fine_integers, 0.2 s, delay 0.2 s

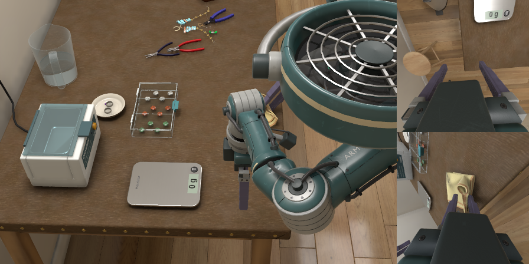R 223 -253 33, 61 29 -74, -67 -31 -67, 24. L 290 129 161, 0 0 -100, 0 -100 0, 80. Camera 304 817 1046, 7 -69 -72, -100 -6 -4
22322,-25253,3290,-20872,13271,-5076,2444,29047,12917,16065,-31415,3,5,8000

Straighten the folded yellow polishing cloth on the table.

21922,-26153,6535,-22133,13942,-4109,2745,29031,12908,16058,-31417,2,7,8000
